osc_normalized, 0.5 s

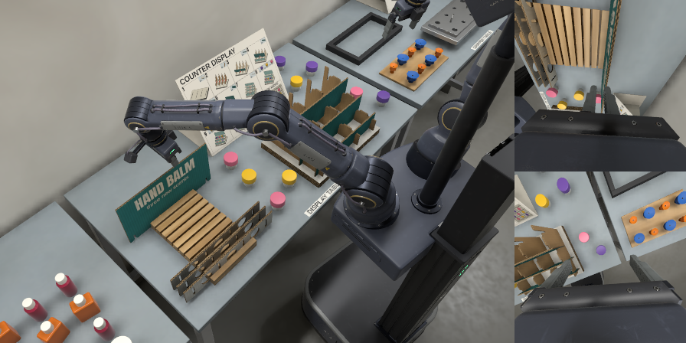R 435 -335 329, 20 -3 -98, -15 -99 0, 110. L 477 557 237, 4 -24 -97, 99 17 0, 13. Base. Camera -310 854 1183, 50 -38 -78, -61 -79 0

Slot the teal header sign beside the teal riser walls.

[0.000, 0.003, 0.001, 0.000, 0.000, 0.000, -1.00, 0.050, 0.140, -0.349, 0.000, 0.000, 0.000, 0.76, 0.000, 0.000, 0.000]
